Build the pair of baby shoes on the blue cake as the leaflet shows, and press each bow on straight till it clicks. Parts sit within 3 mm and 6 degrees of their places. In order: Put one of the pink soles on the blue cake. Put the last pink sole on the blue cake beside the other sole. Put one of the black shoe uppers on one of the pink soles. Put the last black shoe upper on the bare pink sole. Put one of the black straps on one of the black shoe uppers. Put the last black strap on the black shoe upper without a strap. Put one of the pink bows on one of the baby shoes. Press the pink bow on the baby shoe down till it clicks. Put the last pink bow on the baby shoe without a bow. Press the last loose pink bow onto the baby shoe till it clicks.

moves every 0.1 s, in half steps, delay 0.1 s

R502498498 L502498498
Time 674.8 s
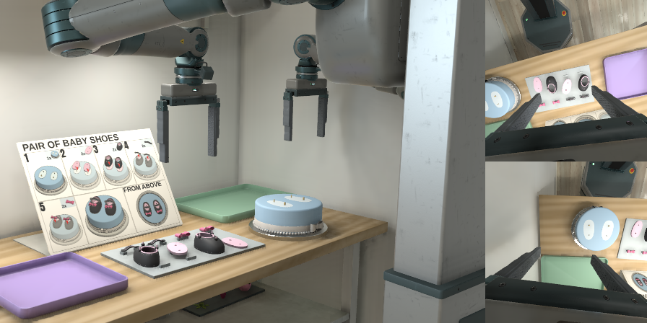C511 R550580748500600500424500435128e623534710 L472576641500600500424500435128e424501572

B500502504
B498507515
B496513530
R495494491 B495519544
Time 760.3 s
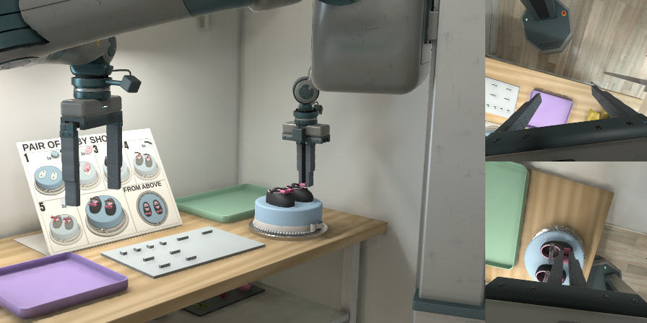C511 R549608717504600503579499439012e602477702 L438576545500600500467500405128e431501461

hold
R502500498
hold
hold
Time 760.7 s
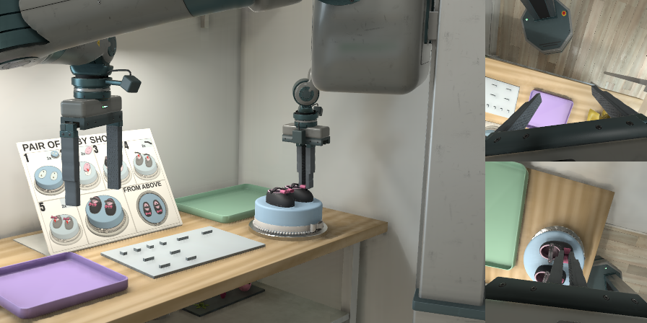C511 R550610717504600504579499438012e601478702 L438576545500600500467500405128e431501461

R502500498
R502504498502500498500
R502506498
R502506498
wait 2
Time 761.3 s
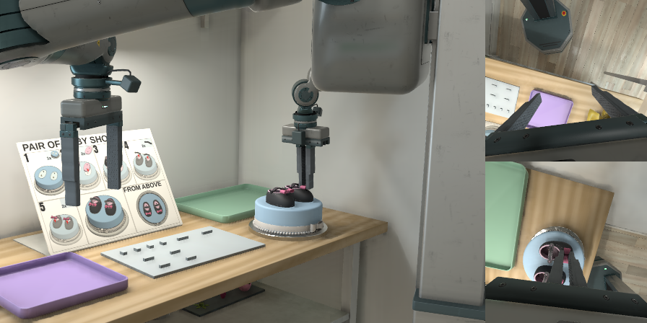C511 R550610717505600504579499439012e601479702 L438576545500600500467500405128e431501461

R502502498
R502498498
R502494498
R500492498
hold
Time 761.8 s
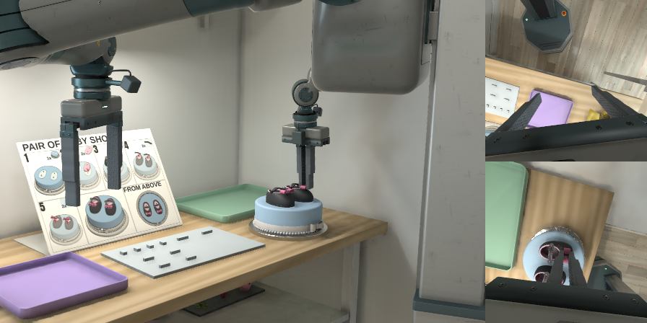C511 R550610717505600504579499439012e601479702 L438576545500600500467500405128e431501461

hold
hold
hold
hold
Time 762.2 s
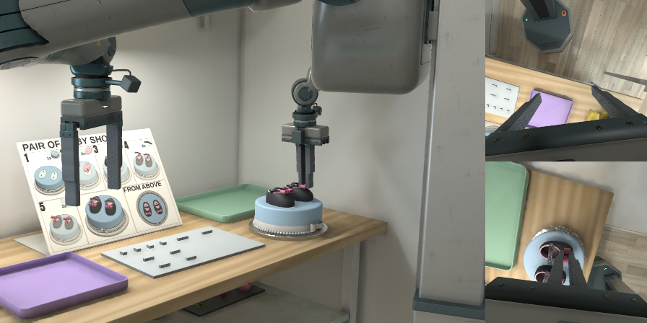C511 R549609717505600504579498438012e601479702 L438576545500600500467500405128e431501461

R502500498500500502500
R502502498499502504500
R504502498
R504502498
hold
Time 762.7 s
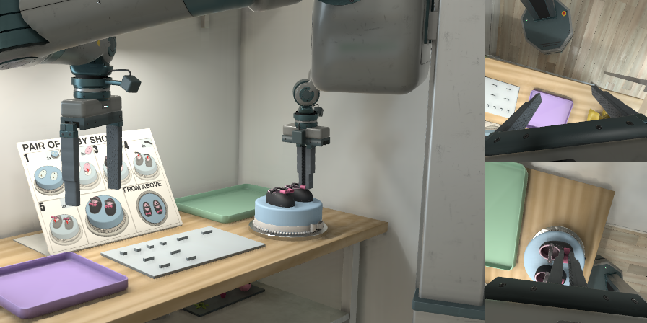C511 R550610717504600504578499438012e601478702 L438576545500600500467500405128e431501461

R502500498
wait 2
R502500498500500500514
R502500498502500500513
hold
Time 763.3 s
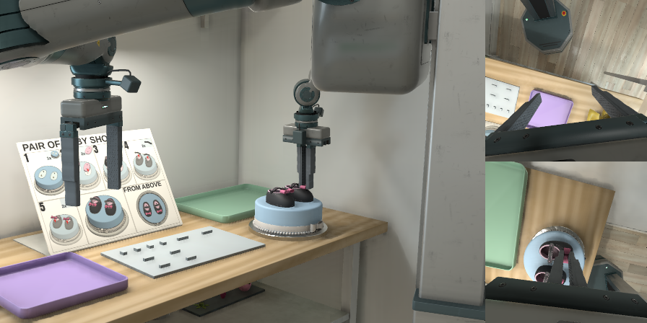C511 R550610717503600503578499438014e602478702 L438576545500600500467500405128e431501461

hold
hold
hold
R502478498
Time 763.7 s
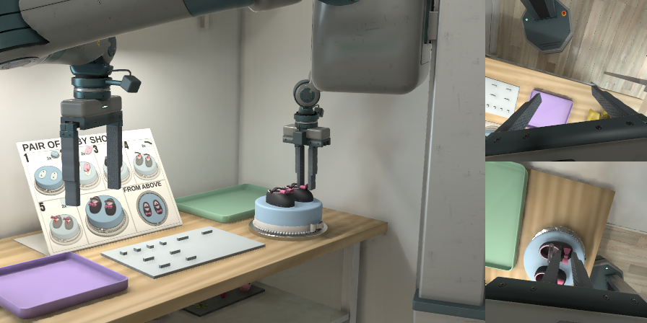C511 R550610717504600504578500438025e601478702 L438576545500600500467500405128e431501461

R502458498500500500503
R500424498
R499400496500500500523
R501388496
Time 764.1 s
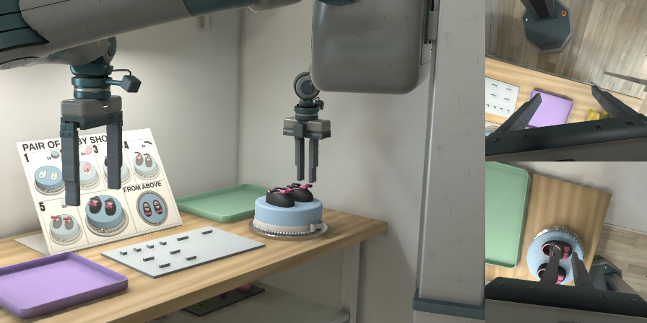C511 R550603717504600504578500438042e602473702 L438576545500600499467500405128e431501461

R501392496498500500508
R501416496
R502440498e507462491
R502468498
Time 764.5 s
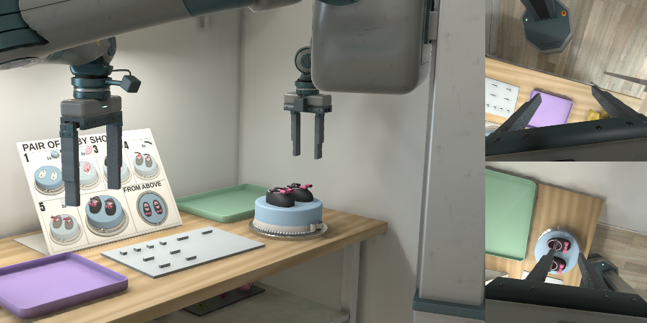C511 R550586717504600504578500438060e602457700 L438576545500600500467500405128e431501461

hold
hold
hold
hold
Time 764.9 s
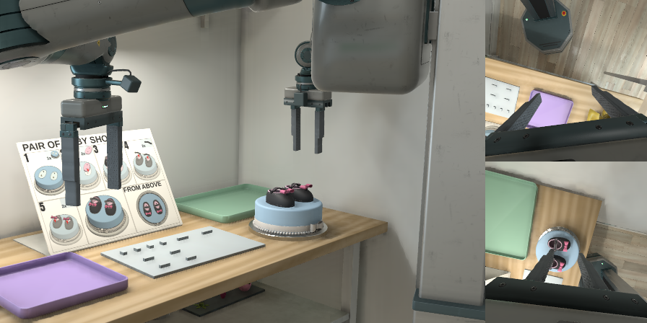C511 R550584717504600503578499438060e603454699 L438576545500600499467500405128e431501461

R501496496
hold
hold
hold
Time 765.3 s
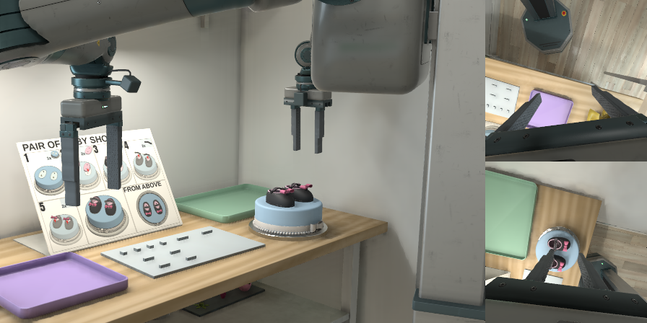C511 R550584717504600503578499438060e603454699 L438576545500600500467500405128e431501461

hold
hold
hold
hold
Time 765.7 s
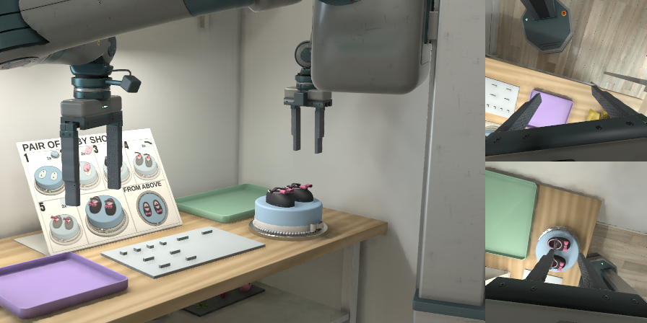C511 R550584717504600503578499438060e603454699 L438576545500600500467500405128e431501461

done
